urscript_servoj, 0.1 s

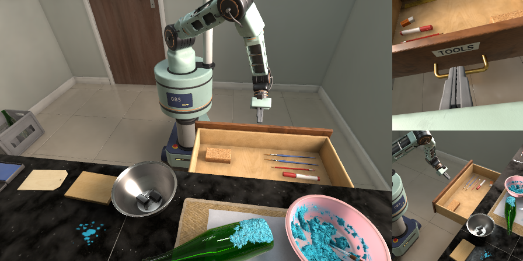R joints -45 58 29 118 -110 70 160, 361 417 87, 77 -1 -64, -1 -100 0, 0. Torso joints 55. Camera 1117 250 683, -75 -13 -65, -14 99 -3
servoj([-0.7770, 1.0043, 0.5141, 2.0667, -1.9181, 1.2180, 2.8003])
rq_move(255)
set_torso([0.055])

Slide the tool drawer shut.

servoj([-0.7717, 1.0114, 0.5077, 2.0601, -1.9302, 1.2113, 2.7998])
